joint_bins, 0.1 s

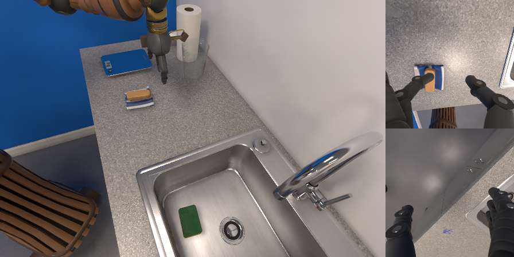R joints 54 0 62 0 -115 -90, 699 -238 1136, 0 0 -100, 0 100 0, 126, tips 0 -75 145, 23 74 147, 0 74 147, -23 74 147. L joints 11 54 96 -122 101 -47, 491 507 1074, 6 -7 -100, 61 -79 9, 55, tips 0 37 145, 23 -102 129, 0 -35 147, -23 -103 129. Torso joints 928. Camera 766 7 1507, -16 58 -80, 93 35 6

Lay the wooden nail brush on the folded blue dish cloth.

done
